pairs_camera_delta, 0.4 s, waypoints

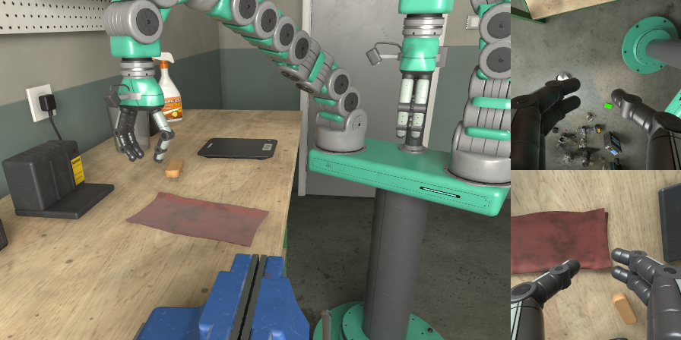R -214 -32 734, 0 95 32, -92 -12 36, 35, tips 0 -27 145, 12 25 146, -12 25 147. L 270 -78 657, 1 93 36, 39 -34 86, 35, tips 0 26 146, 12 -25 147, -12 -25 147. Camera 359, -2 -93 -36

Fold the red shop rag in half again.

R: position x=+0 y=+7 z=+2 rotation rx=+0.2 ry=-0.2 rz=-0.1 grip=+1 thumb thumb_x=+0 thumb_y=+0 thumb_z=+0 index index_x=+0 index_y=+1 index_z=+0 middle middle_x=+0 middle_y=+1 middle_z=+0 | L: position x=+0 y=+1 z=+0 rotation rx=+0.0 ry=+0.0 rz=-0.2 grip=+1 thumb thumb_x=+0 thumb_y=+0 thumb_z=+0 index index_x=+0 index_y=+0 index_z=+0 middle middle_x=+0 middle_y=+0 middle_z=+0
